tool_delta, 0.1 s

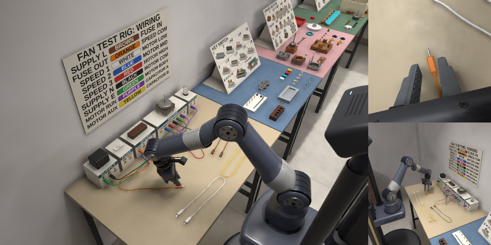R -30 1052 766, 38 93 4, 10 0 -99, 26. Base. Camera 1906, 0 68 73, 100 0 0

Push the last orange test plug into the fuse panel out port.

R495500509500500501500 B500500500
